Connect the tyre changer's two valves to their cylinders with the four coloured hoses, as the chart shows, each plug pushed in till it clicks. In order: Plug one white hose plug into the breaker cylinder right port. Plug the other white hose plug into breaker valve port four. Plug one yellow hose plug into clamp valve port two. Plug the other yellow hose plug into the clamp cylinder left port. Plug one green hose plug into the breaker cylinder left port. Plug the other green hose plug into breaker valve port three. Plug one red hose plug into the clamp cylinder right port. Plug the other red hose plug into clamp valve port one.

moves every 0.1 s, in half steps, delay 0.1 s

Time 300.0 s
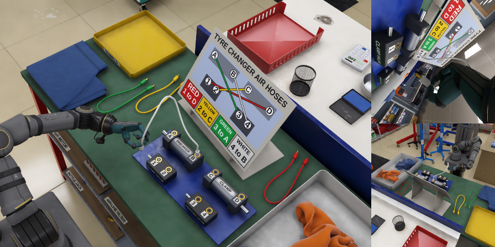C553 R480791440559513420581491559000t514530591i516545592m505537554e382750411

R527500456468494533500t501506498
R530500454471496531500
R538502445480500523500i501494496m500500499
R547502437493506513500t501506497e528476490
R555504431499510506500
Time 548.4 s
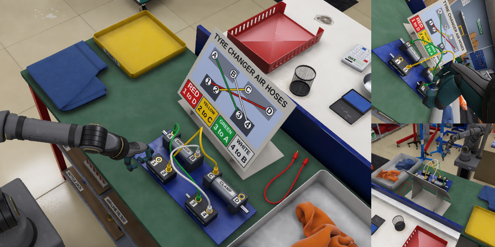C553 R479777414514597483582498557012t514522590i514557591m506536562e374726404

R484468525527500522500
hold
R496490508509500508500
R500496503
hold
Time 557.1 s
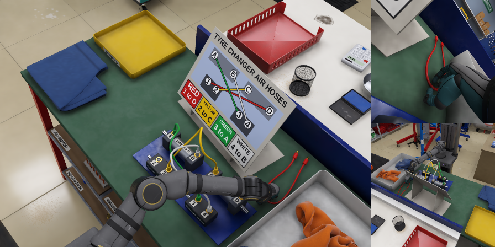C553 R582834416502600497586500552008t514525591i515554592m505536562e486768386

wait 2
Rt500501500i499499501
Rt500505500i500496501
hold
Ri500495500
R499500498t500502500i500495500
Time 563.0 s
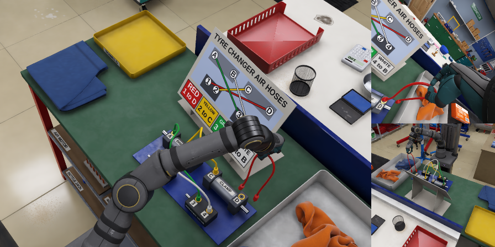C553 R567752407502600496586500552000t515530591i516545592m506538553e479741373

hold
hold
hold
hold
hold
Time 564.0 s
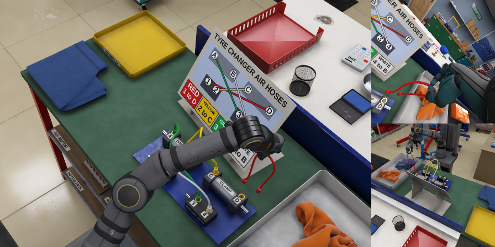C553 R567752407502600496586500552000t515530591i516545592m506538553e479741373

hold
hold
hold
hold
hold
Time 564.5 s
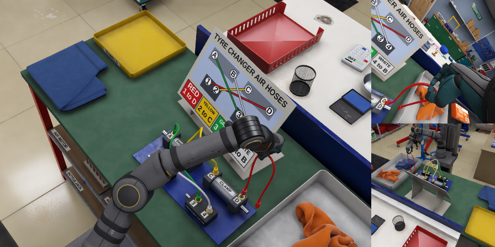C553 R567752407502600496586500552000t515530591i516545592m506538553e479741373

hold
hold
hold
hold
hold
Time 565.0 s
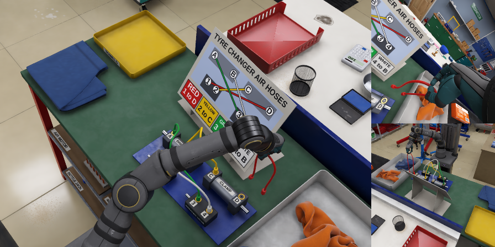C553 R567752407502600496586500552000t515530591i516545592m506538553e479741373

hold
hold
hold
hold
hold
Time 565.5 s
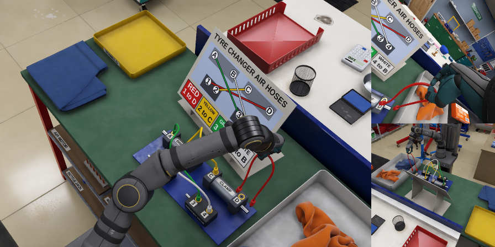C553 R567752407502600496586500552000t515530591i516545592m506538553e479741373

hold
hold
hold
hold
hold
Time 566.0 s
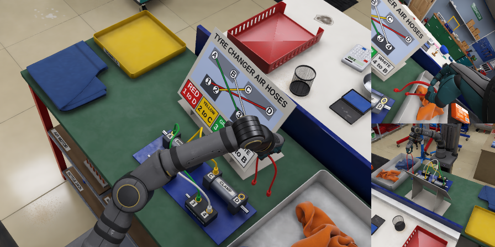C553 R567752407502600496586500552000t515530591i516545592m506538553e479741373

hold
hold
hold
hold
hold
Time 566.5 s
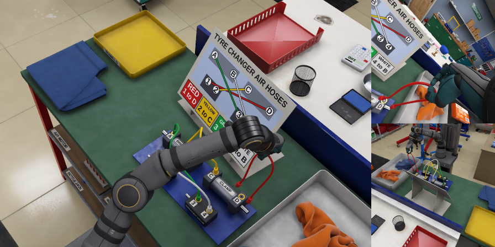C553 R567752407502600496586500552000t515530591i516545592m506538553e479741373

hold
hold
hold
hold
hold
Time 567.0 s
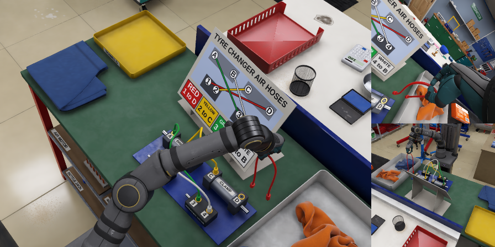C553 R567752407502600496586500552000t515530591i516545592m506538553e479741373

hold
hold
hold
hold
hold
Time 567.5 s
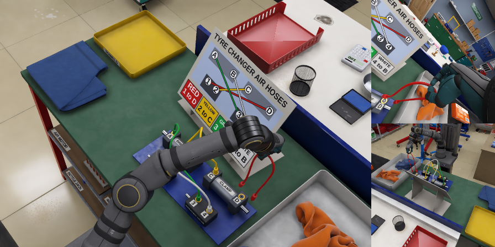C553 R567752407502600496586500552000t515530591i516545592m506538553e479741373

hold
hold
hold
hold
hold
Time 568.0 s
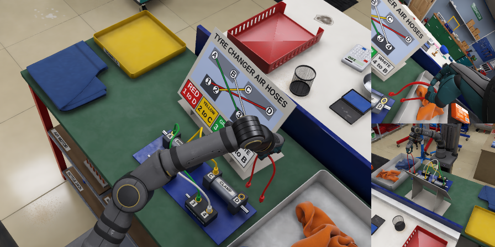C553 R567752407502600496586500552000t515530591i516545592m506538553e479741373

hold
hold
hold
hold
hold
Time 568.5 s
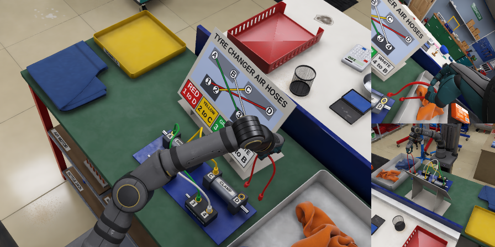C553 R567752407502600496586500552000t515530591i516545592m506538553e479741373

hold
hold
hold
hold
hold
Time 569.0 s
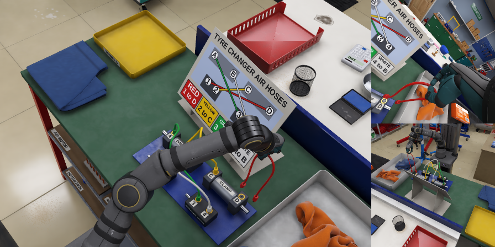C553 R567752407502600496586500552000t515530591i516545592m506538553e479741373

hold
hold
hold
hold
hold
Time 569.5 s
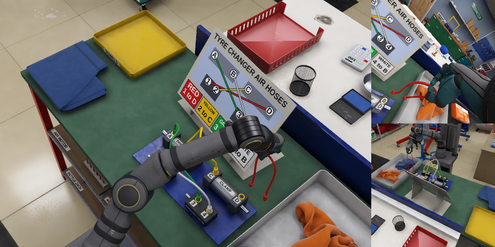C553 R567752407502600496586500552000t515530591i516545592m506538553e479741373

hold
hold
hold
hold
hold
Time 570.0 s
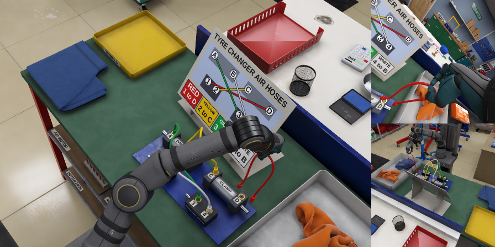C553 R567752407502600496586500552000t515530591i516545592m506538553e479741373

hold
hold
hold
hold
hold
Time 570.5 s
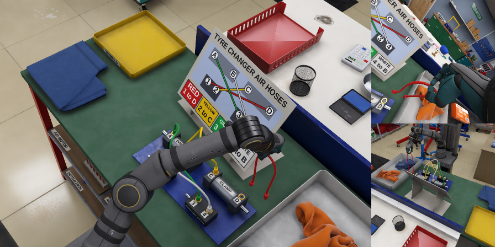C553 R567752407502600496586500552000t515530591i516545592m506538553e479741373

hold
hold
hold
hold
hold
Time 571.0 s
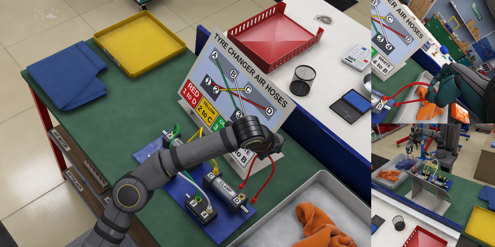C553 R567752407502600496586500552000t515530591i516545592m506538553e479741373

hold
hold
hold
hold
hold
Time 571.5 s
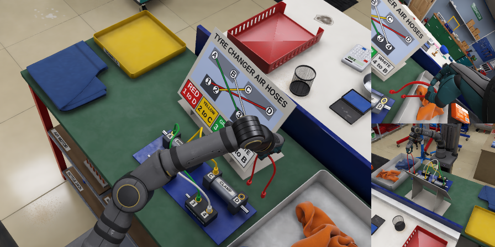C553 R567752407502600496586500552000t515530591i516545592m506538553e479741373

hold
hold
hold
hold
hold
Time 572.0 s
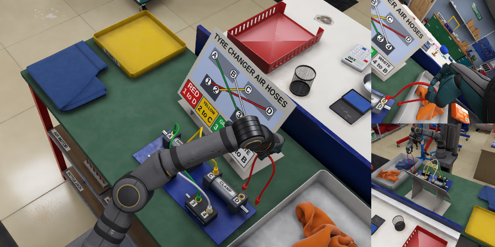C553 R567752407502600496586500552000t515530591i516545592m506538553e479741373

hold
hold
hold
hold
hold
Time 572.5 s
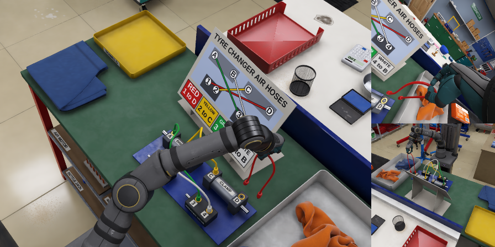C553 R567752407502600496586500552000t515530591i516545592m506538553e479741373

hold
hold
hold
hold
hold
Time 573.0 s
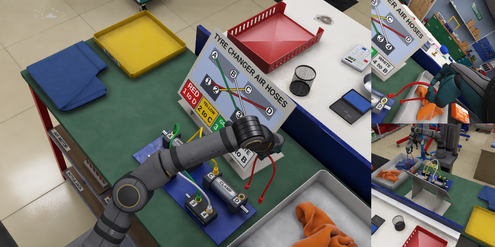C553 R567752407502600496586500552000t515530591i516545592m506538553e479741373

hold
hold
hold
hold
hold
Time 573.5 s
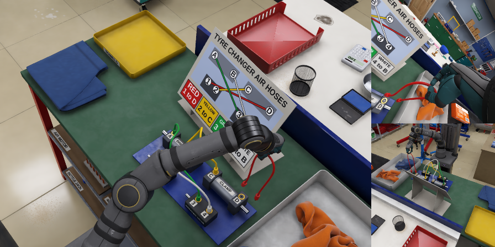C553 R567752407502600496586500552000t515530591i516545592m506538553e479741373

hold
hold
hold
hold
hold
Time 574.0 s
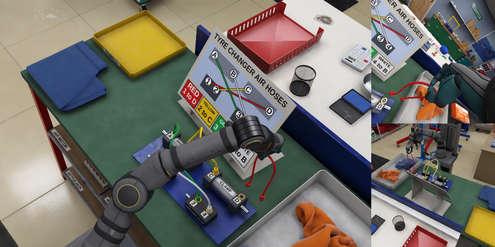C553 R567752407502600496586500552000t515530591i516545592m506538553e479741373

hold
hold
hold
hold
hold
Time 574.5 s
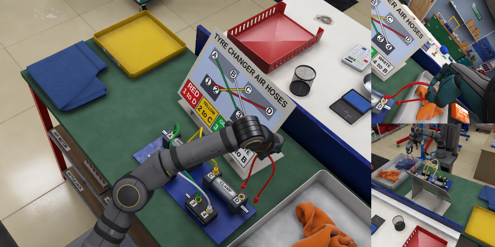C553 R567752407502600496586500552000t515530591i516545592m506538553e479741373

hold
hold
hold
R495498491
R489496483
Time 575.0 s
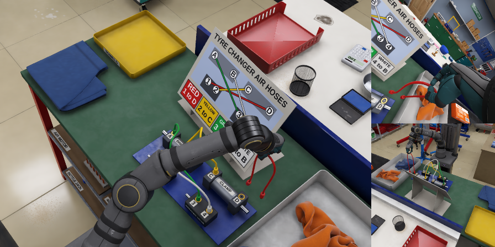C553 R567752407502600496586500552000t515530591i516545592m506538553e478741373

R478496472e462476497
R471496464
R465496459
R462498456
R460498455
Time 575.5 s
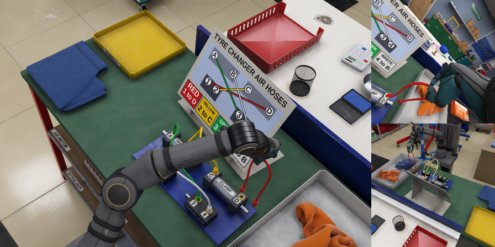C553 R562751401502600497586500552000t515530591i516545592m506538553e469736372

R457498458
R457496458e444472483
R456498461
R456498461
R456500463
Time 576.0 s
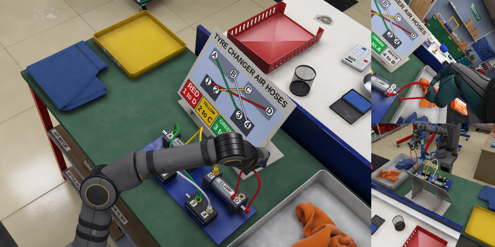C553 R555751394502600497586500552000t515530591i516545592m506538553e460732370

R456500463
R456498463
R455498462500500503500
R453500463500498503500
R451502464500496503500
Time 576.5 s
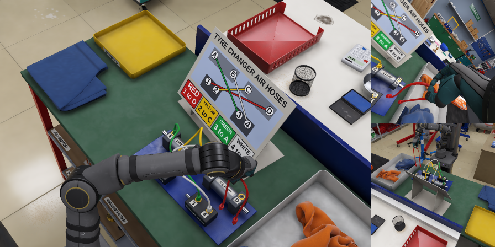C553 R545750386502600497586500552000t515530591i516545592m506538553e448729367

R451502467501494502500
R452502469502494503500
R452500469502492503500
R452502472502492503500
R451502473502492503500
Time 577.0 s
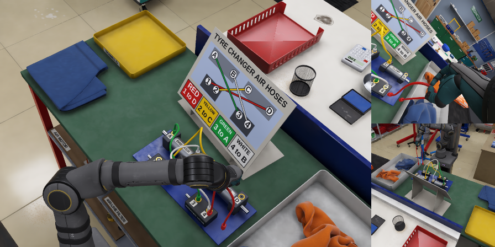C553 R536751381501600498584500555000t515530591i516545592m506538553e441729366

R449504477502492503500
R448504483502492503500
R448504495
R448506508501496502500
R448508518
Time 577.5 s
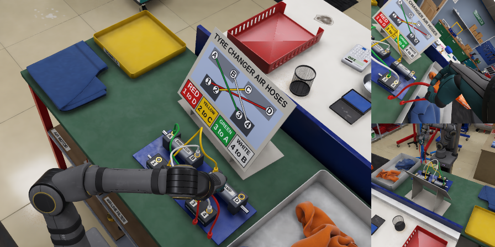C553 R526752377500600500581500559000t515530591i516545592m506538553e433731366

R450508524
R451510526
R455510528
R461508525
R471506521
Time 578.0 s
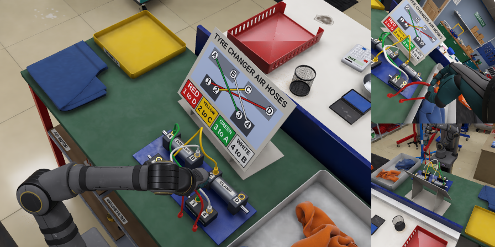C553 R516753381500600500580500560000t515530591i516545592m506538553e425736369

R481504512
R491502507
hold
hold
hold
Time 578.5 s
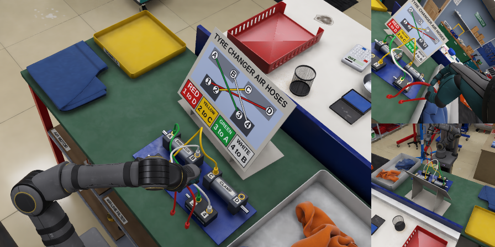C553 R512754384500600500580500560000t515530591i516545592m506538553e421739369

hold
hold
hold
R504500499
hold
